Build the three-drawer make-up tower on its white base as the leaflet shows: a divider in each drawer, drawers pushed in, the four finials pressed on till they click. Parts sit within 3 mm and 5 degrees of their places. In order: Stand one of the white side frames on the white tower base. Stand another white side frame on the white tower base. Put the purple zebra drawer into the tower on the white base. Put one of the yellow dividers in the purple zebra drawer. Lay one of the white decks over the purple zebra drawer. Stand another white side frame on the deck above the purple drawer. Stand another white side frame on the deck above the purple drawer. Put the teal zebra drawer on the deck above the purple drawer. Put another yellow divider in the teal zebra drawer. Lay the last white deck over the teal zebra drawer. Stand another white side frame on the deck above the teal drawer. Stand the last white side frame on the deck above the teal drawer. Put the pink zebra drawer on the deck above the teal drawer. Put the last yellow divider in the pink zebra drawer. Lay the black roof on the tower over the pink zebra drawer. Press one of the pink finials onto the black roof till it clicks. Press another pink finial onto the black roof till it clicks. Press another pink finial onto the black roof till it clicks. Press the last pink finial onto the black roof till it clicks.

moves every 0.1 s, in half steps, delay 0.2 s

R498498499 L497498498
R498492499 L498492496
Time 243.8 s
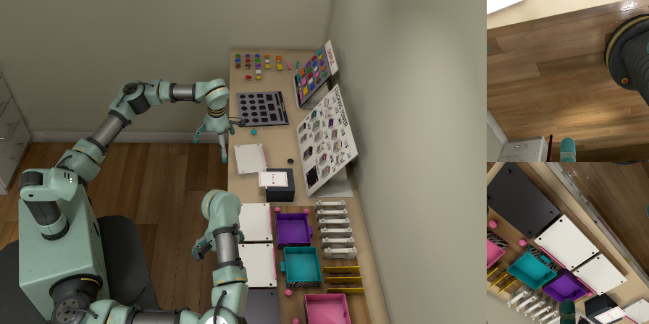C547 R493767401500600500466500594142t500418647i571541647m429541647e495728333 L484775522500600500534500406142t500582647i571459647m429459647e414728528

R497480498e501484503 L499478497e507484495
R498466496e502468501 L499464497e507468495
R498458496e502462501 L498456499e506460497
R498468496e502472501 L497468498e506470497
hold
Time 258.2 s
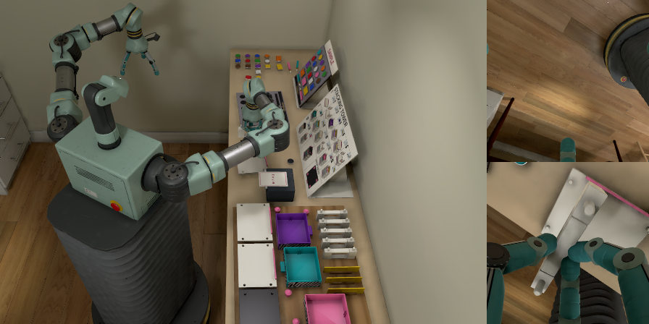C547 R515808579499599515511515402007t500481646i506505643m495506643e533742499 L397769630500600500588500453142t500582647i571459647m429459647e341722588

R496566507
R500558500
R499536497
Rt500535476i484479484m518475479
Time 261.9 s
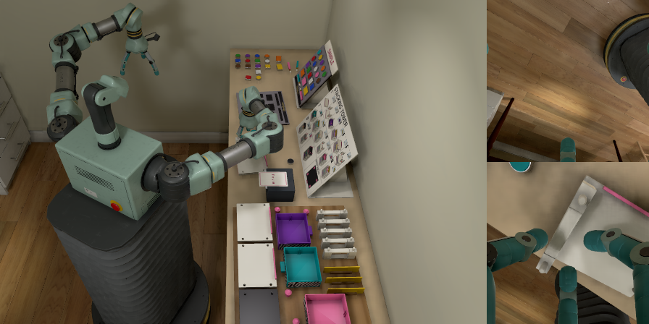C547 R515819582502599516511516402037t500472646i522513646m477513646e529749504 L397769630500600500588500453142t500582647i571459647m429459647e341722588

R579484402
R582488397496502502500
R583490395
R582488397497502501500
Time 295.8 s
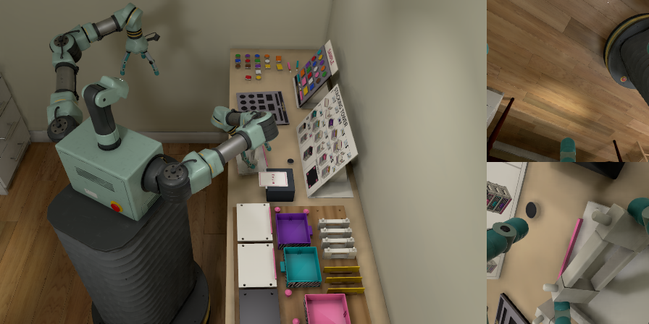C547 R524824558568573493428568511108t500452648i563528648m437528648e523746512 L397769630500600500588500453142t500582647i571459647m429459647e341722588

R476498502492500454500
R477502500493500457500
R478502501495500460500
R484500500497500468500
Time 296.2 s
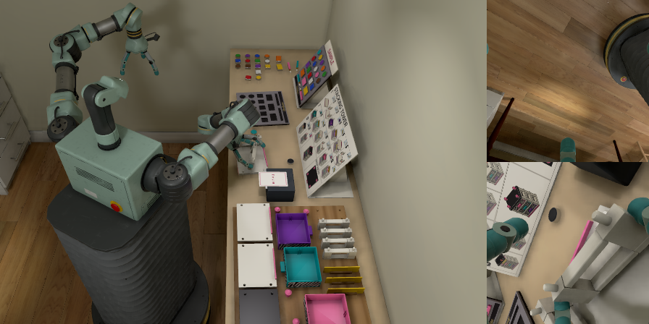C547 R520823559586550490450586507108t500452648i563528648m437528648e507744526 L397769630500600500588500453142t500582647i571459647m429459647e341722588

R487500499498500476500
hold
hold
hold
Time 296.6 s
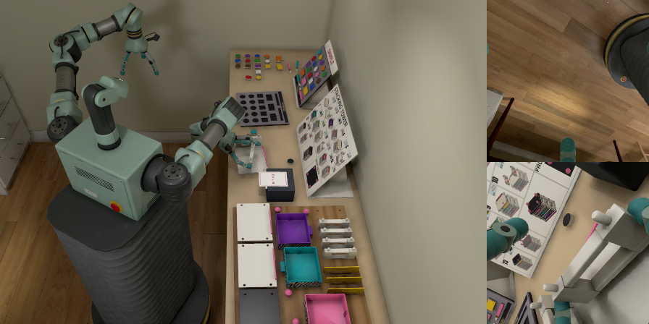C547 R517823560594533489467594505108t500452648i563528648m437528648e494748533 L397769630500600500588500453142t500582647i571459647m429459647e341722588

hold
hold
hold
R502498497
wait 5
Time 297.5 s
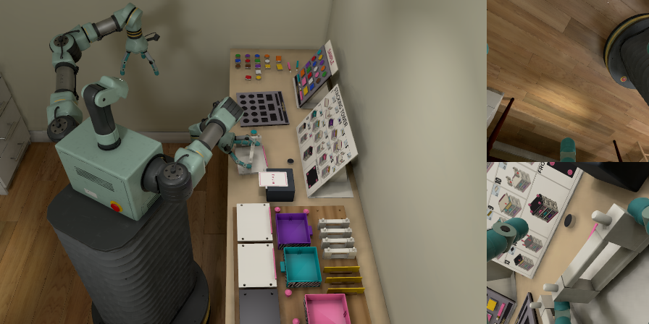C547 R517823560594532489468595505108t500452648i563528648m437528648e492749534 L397769630500600500588500453142t500582647i571459647m429459647e341722588

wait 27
R501502498
R501506498501500498500
R499508497
R500508496499500497500
R500508496
R502508497499500497500
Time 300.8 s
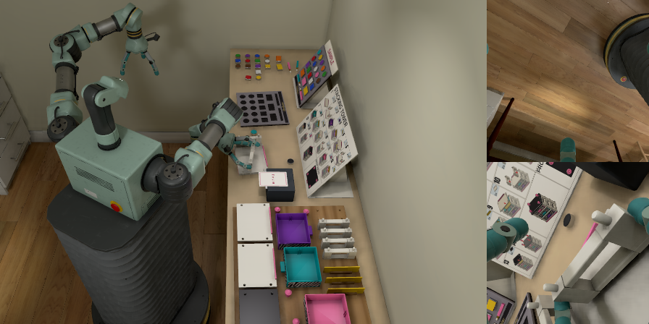C547 R517825560594531489469595505108t500452648i563528648m437528648e492750534 L397769630500600500588500453142t500582647i571459647m429459647e341722588

R501504498
hold
hold
hold
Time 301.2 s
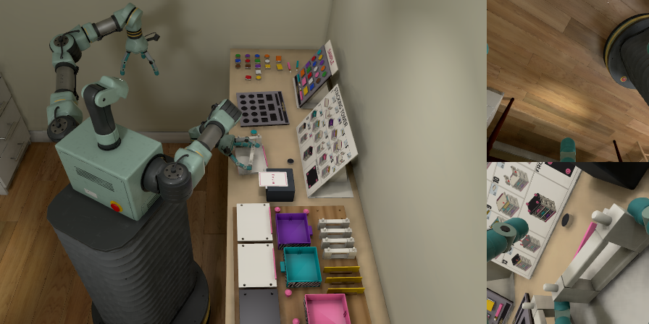C547 R518826560595530489470595505108t500452648i563528648m437528648e491752534 L397769630500600500588500453142t500582647i571459647m429459647e341722588

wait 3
Rt500497501i481493503m519493503
Rt500484501i495501502m505501502
Rt500469499i509510498m491509498
Rt500469496i514513495m487513495
Rt500479496i514513494m486513494
Rt500488496i507510496m493510496
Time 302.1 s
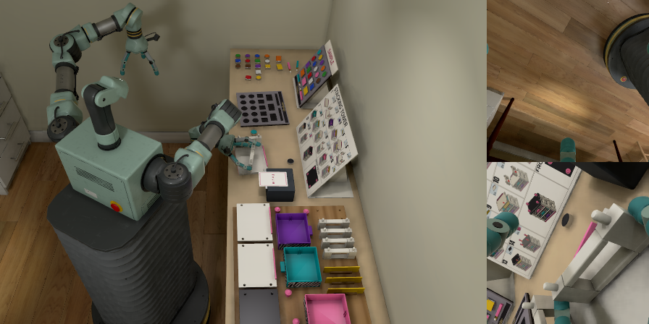C547 R518826560595530489471595505121t500437649i565529648m435530648e491752534 L397769630500600500588500453142t500582647i571459647m429459647e341722588

Rt500493498i501506499m499505499
Ri499502500
Rt500500499
Rt500501500
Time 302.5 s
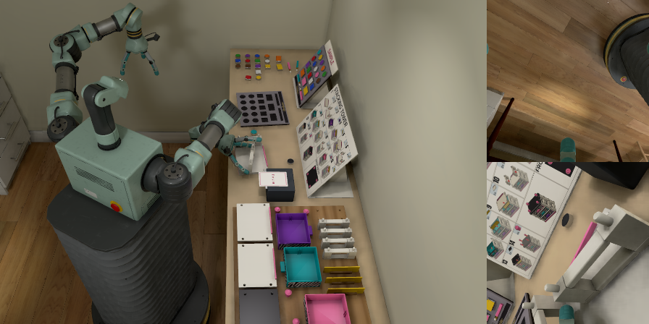C547 R518826560595530489471595505142t500413644i577544643m424543643e491752534 L397769630500600500588500453142t500582647i571459647m429459647e341722588

hold
hold
R502494497501500505500
R506488497503500515500
R512480495503500527500
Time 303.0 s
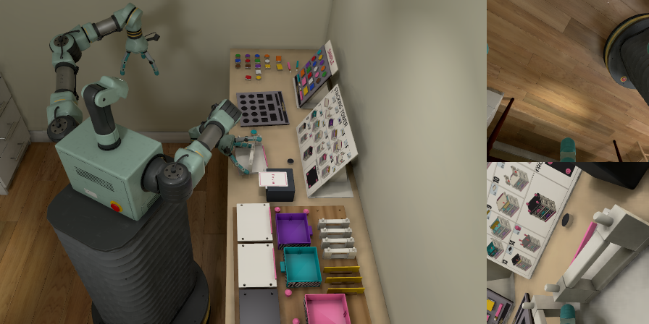C547 R518826560595530489470595505142t500413644i576543644m424543644e491752534 L397769630500600500588500453142t500582647i571459647m429459647e341722588

R515474495504500541500
R513472494505500551500
R514470496508500555500
R509472496508498558500
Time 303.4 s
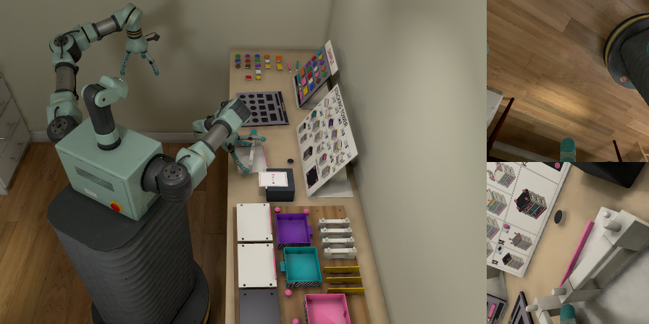C547 R519824559588547489454588506142t500413644i576543644m424543644e499747530 L397769630500600500588500453142t500582647i571459647m429459647e341722588

R505474499508498558500
R501476498507500557500
R498478499507500557500
R496482500507500557500
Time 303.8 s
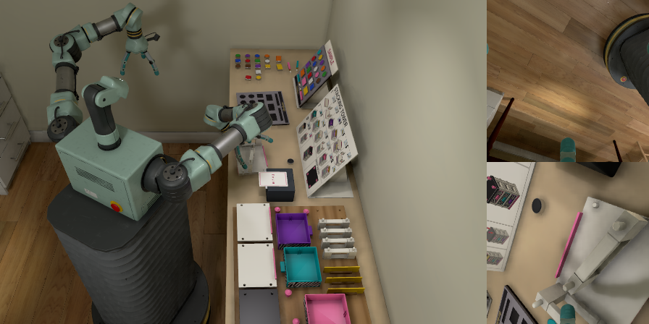C547 R520820559566574493426567509142t500413644i576543644m425543644e517741518 L397769629500600500588500453142t500582647i571459647m429459647e341722588

R494488499507498557500
R491494499508498555500
R489498499507500552500
R489500499506500545500
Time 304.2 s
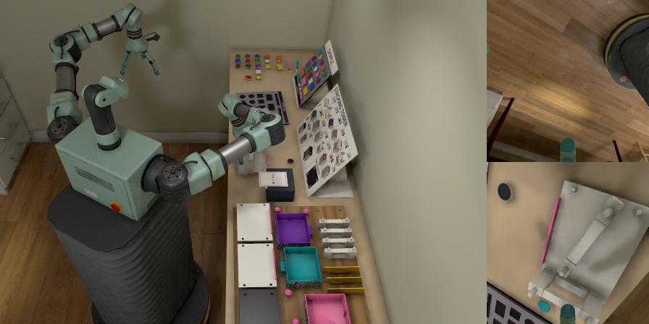C547 R518818560537593496408538511142t500413644i576543644m425543644e528742505 L397769630500600500588500453142t500582647i571459647m429459647e341722588

R492500498505500535500
R494500499503500523500
hold
R497498498500500504500
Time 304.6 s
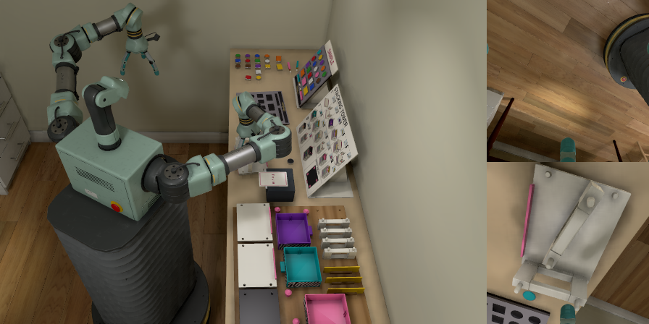C547 R516819560512599499401512512142t500413644i576543644m425543644e534746496 L397769629500600500588500453142t500582647i571459647m429459647e341722588

R499498497
hold
hold
R501510498t500508503i493496503m507496503
R503520499t500512503i490495503m510494503
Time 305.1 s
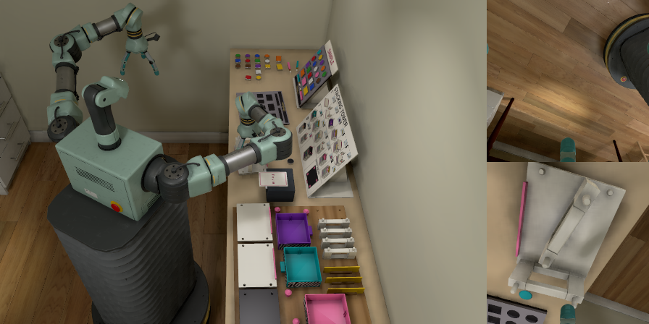C547 R515819560509600499401509512142t500413644i576543644m425543644e535748495 L397769630500600500588500453142t500582647i571459647m429459647e341722588

R503528499
R501528498t500506501i490495501m510495501
R499526497i489493500m511494500
R499526497t500504500i490494500m510494500
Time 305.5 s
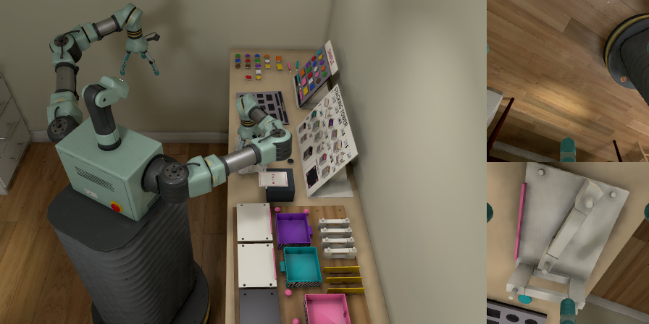C547 R516822560509600499401509512139t500423647i567539646m433538646e535750495 L397769629500600500588500453142t500582647i571459647m429459647e341722588

R499526497t500508500i490494500m510494500
R499522497t500509499i489494500m510494500
R499514497t500509499i489494500m510494500
Rt500508500i490494500m510494500
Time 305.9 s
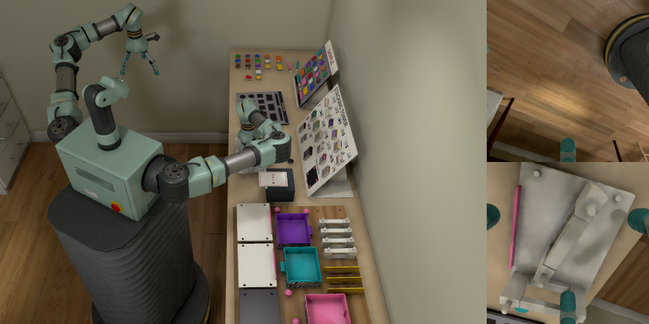C547 R516827560509600499401509512117t500429647i556532647m445532647e535753496 L397769629500600500588500453142t500582647i571459647m429459647e341722588

Rt500508500i490494500m510494500
Rt500509500i490494500m510494500
Rt500509500i490494500m510494500
Rt500510500i490494500m511494500
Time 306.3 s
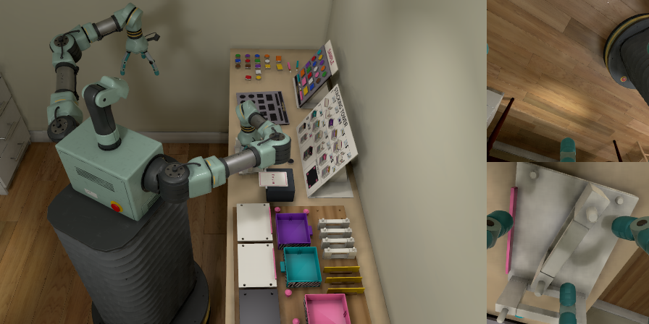C547 R516829560509600499401509512091t500440647i543525647m457525647e534754496 L397769629500600500588500453142t500582647i571459647m429459647e341722588

Rt500509500i490494500m511494500
Rt500511500i490494500m511494500
Rt500512500i496498500m505497500
Rt500512500i496498500m505497500
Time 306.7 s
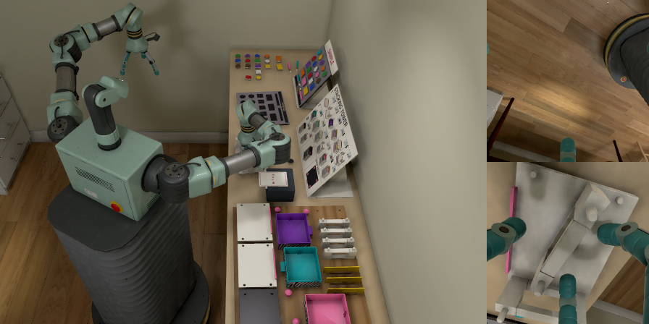C547 R516829560509600499401509512065t500452647i532518647m469518647e534754496 L397769629500600500588500453142t500582647i571459647m429459647e341722588

Rt500512500i497498500
Rt500503500i498499500
Rt500505498i490494497m510494497
Rt500505500i496497500m505497500
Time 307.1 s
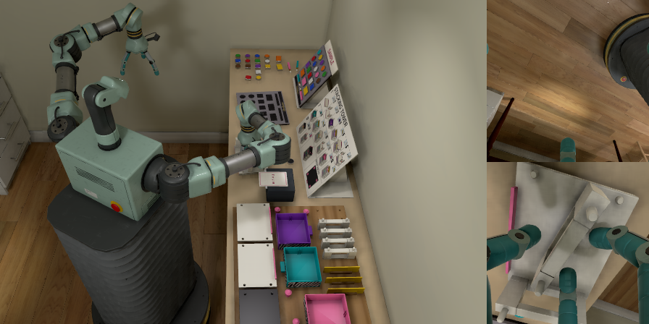C547 R516829560509600499401509512045t500466647i526515647m476514647e534754496 L397769629500600500588500453142t500582647i571459647m429459647e341722588

Rt500504500i496498500m504498500
Rt500503501i498499501m502499501
Rt500504500i497498500m504498500
Rt500505500i496498500
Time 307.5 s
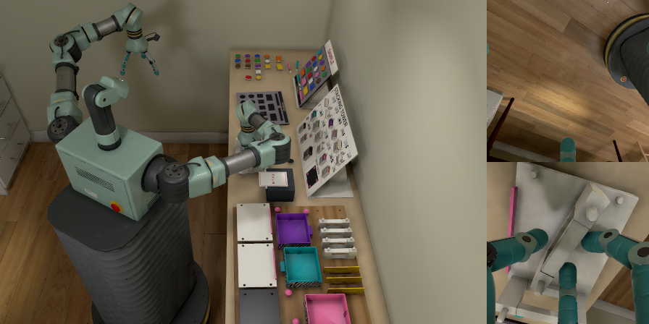C547 R516829560509600499401509512032t500472646i520511646m482511646e534754496 L397769629500600500588500453142t500582647i571459647m429459647e341722588

Rt500505500i496498500m504498500
Rt500504500i496498500m504498500
Rt500505500i496498500m504498500
Rt500505500i496498500m504497500
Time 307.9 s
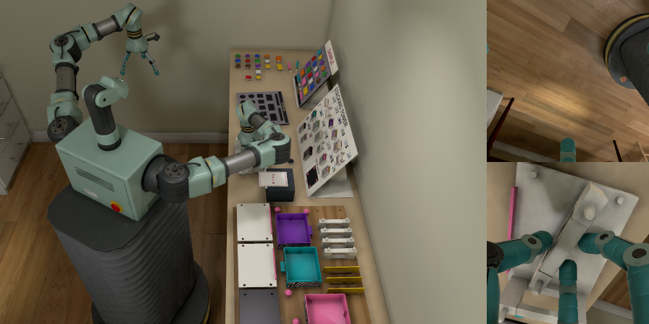C547 R516829560509600499401509512024t500476646i516509646m485509646e534754496 L397769629500600500588500453142t500582647i571459647m429459647e341722588

Rt500499500i496497500m500499500
R499488497i496497500
R499476497i495496499
R501462498i495496499
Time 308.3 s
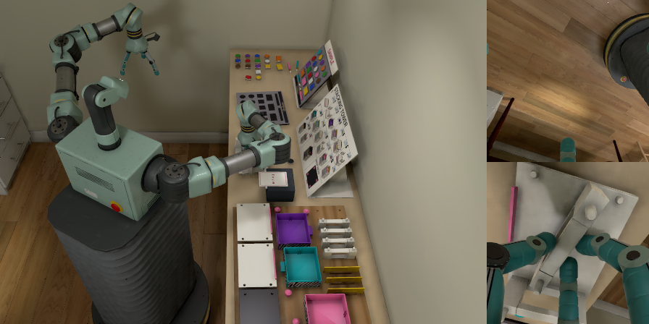C547 R516829560509600499401509512019t500479647i513508647m487508647e534754496 L397769629500600500588500453142t500582647i571459647m429459647e341722588

R499454497i495496500
R499464497t500512495i488492492m513492492
R499478497t500524488i475485480m527485481
Rt500533480i466479464m535480467
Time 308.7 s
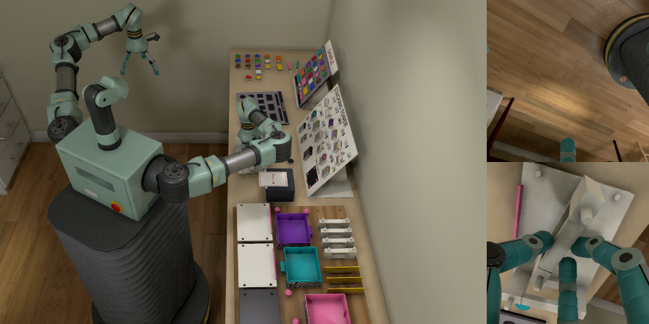C547 R516824560509600499401509512017t500476647i509506647m487507647e535751495 L397769630500600500588500453142t500582647i571459647m429459647e341722588

Ri470479468m529482473
Ri470480468m529482472
hold
R501498494500488500500
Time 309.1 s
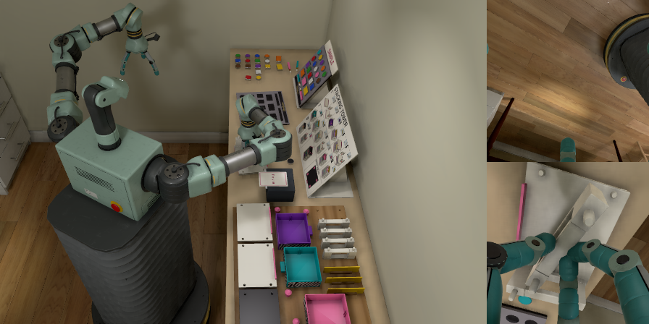C547 R516822560509600499401509512007t500479646i504505644m494504643e535749495 L397769629500600500588500453142t500582647i571459647m429459647e341722588

R501498489502474501500i470480469
R503498483502454501500
R504498481502438501500
R506498478502428501500
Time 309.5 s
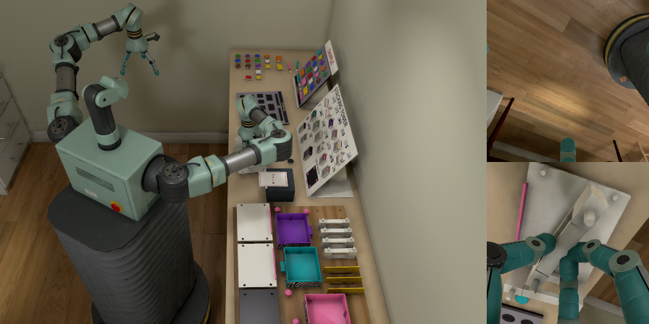C547 R516822560509600500401509505007t500479646i504505644m494504643e535749495 L397769630500600500588500453142t500582647i571459647m429459647e341722588

R507498476502422501500
R505498475502422501500
R507498476502420501500
R507498476502420501500
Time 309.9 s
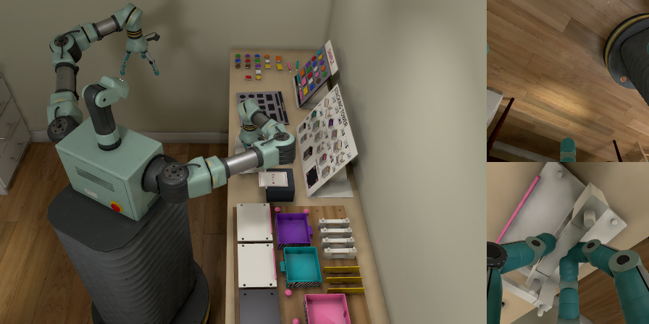C547 R517822556507600504406508466007t500479646i504505644m494504643e538748490 L397769629500600500588500453142t500582647i571459647m429459647e341722588

R507498476502420501500
R507498476502422501500
R507498476502422501500
R507498476502420501500
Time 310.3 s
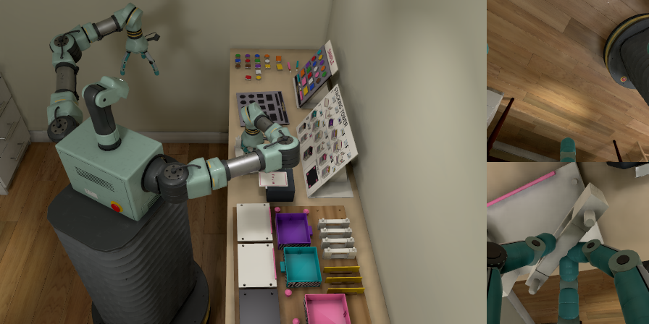C547 R518822553504600508434508426007t500479646i504505644m494504643e540746484 L397769629500600500588500453142t500582647i571459647m429459647e341722588

R507496476502420501500
R506498478502424501500
R505498480502428501500
R503498483502440501500
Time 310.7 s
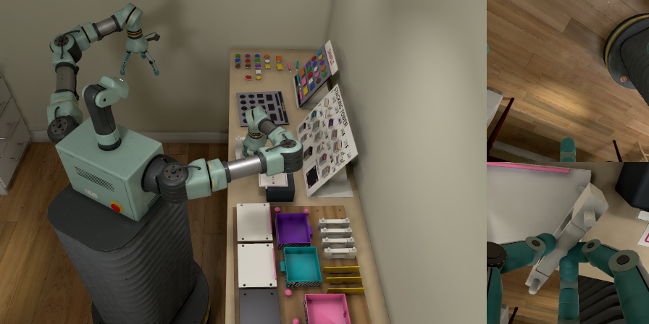C547 R519822549499600509476509403007t500479646i504505644m494504643e542745479 L397769629500600500588500453142t500582647i571459647m429459647e341722588

R503498486502454501500
R501498489502474501500
hold
R499496497
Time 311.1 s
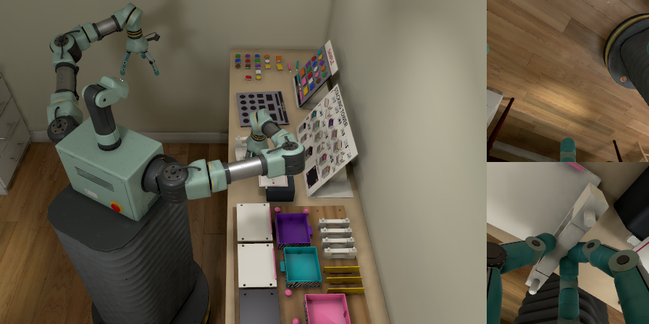C547 R520822546495599509514510401007t500479646i504505644m495504643e543744475 L397769629500600500588500453142t500582647i571459647m429459647e341722588

hold
R500496500500500500500
hold
hold
hold
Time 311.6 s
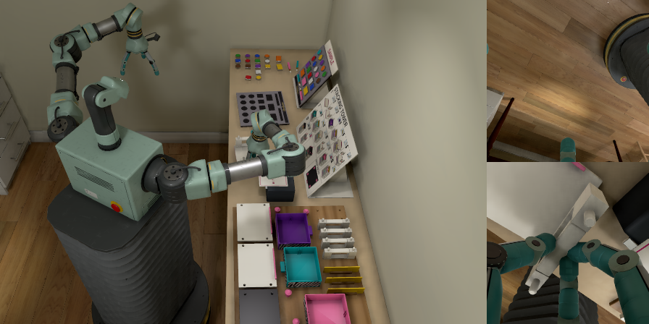C547 R520822546494599509519510402007t500479646i504505644m495504643e543744475 L397769629500600500588500453142t500582647i571459647m429459647e341722588

hold
R497508498498498499500
R497518498
R497524498497498501500
R498520499
R499516497
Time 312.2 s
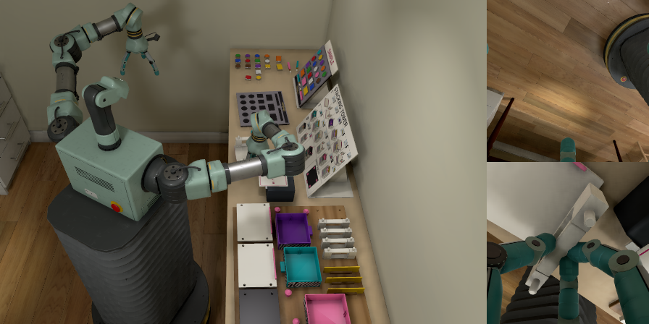C547 R520824546494599508520509402007t500479646i504505644m495504643e543745476 L397769629500600500588500453142t500582647i571459647m429459647e341722588

R501514498e498504512
R499514497
R498512499
hold
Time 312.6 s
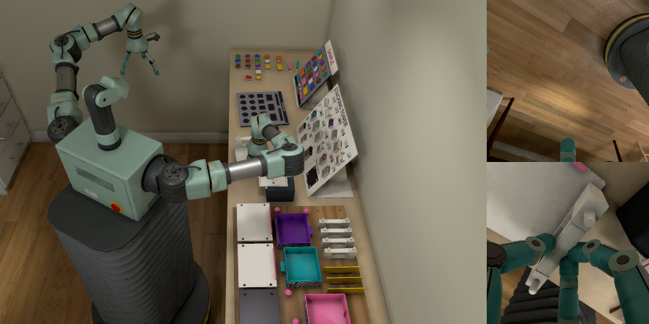C547 R520828546493600507520509402007t500479646i504505644m495504643e543747476 L397769629500600500588500453142t500582647i571459647m429459647e341722588

R499502497
hold
hold
Rt500516492i483488486m516490488
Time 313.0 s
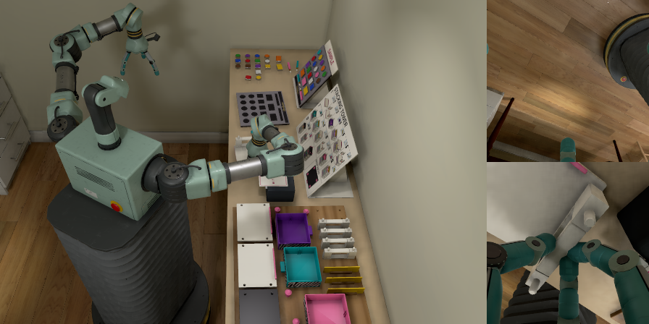C547 R520829546493599508520509402007t500479646i504505644m495504643e543747477 L397769629500600500588500453142t500582647i571459647m429459647e341722588

R498496499t500500501i499500500m501500500
Rt500499500i501501500m499501500
R498494499t500498500i502501500m498501500
R498490499t500497499i502501499m497501500
R498482499t500492499i511505500m489505501
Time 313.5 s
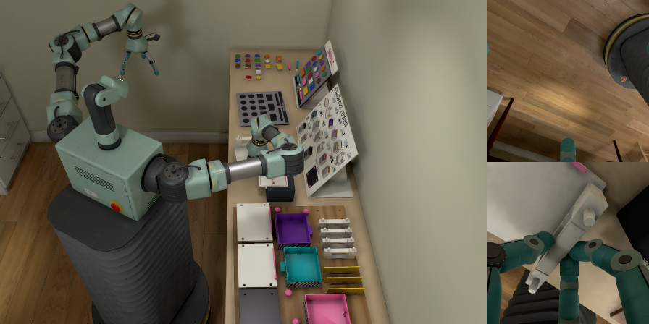C547 R520829546493599508520509402012t500477647i506507645m493506643e543747477 L397769629500600500588500453142t500582647i571459647m429459647e341722588

R499468497t500490500i515507501m487507502
R500454496t500494501i515506502m487506503
R501436489t500500501m491504502
R505428482t500505501
